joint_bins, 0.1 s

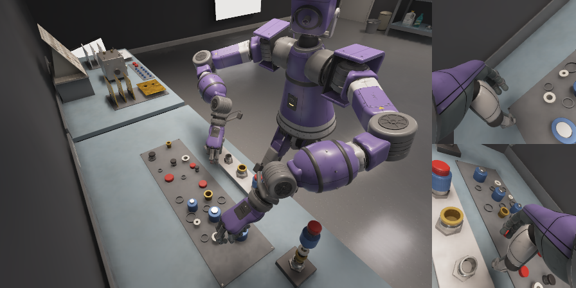R joints 84 43 -98 118 39 -53 52, 412 -43 89, -1 0 -100, 79 62 -1, 50, tips 15 14 125, 23 80 126, 6 79 126, -10 40 65. L joints 102 55 -104 80 79 -41 22, 591 310 163, 0 0 -100, -98 18 0, 50, tips 14 -14 125, 24 -79 126, 6 -79 125, -10 -40 66. Torso joints 518. Base. Camera 814 573 789, -41 -64 -65, -83 55 -2

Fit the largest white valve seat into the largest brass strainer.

130 135 125 119 137 140 115 134 128 128 128 128 128 128 128 128 128 128 128 128 128 128 128 128 128 128 128 133 128 128 128 128 128 128 128 128 128 128 128 128 128 128 128 128
